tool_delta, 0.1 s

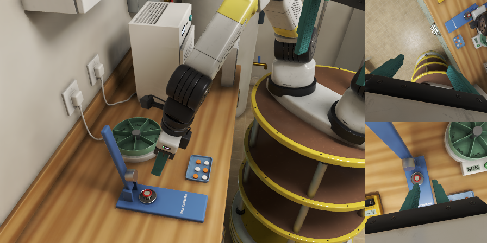R -65 600 546, -29 95 6, 20 0 98, 33. L 243 250 457, 0 100 0, -55 0 83, 110. Camera 716, 0 64 77, 100 1 0

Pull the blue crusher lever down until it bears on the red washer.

R517501463499507499527 L500500500500500500500
